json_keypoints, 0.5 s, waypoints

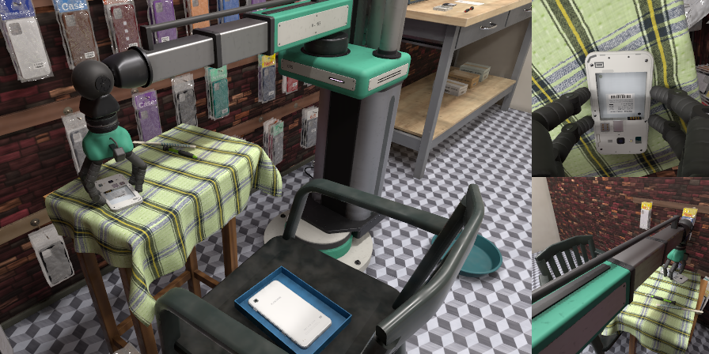R 850 68 745, 1 0 -100, 99 -14 1, 63, tips 19 -39 147, 18 40 147, -18 40 146, -18 -39 146. Camera 1144 822 1246, -60 -60 -53, -71 71 0
{"arm": {"points": [849.3, 68.0, 865.0, 808.9, 73.6, 744.6, 891.6, 62.1, 745.3], "thumb": [18.5, -39.3, 146.6], "index": [18.4, 40.1, 146.5], "middle": [-18.4, 40.1, 146.5], "ring": [-18.4, -39.5, 145.9]}}

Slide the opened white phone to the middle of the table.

{"arm": {"points": [850.3, 67.9, 872.9, 820.4, 72.1, 752.7, 882.0, 63.5, 753.2], "thumb": [18.5, -29.0, 145.1], "index": [18.4, 24.8, 144.0], "middle": [-18.4, 25.0, 144.4], "ring": [-18.4, -25.4, 144.6]}}
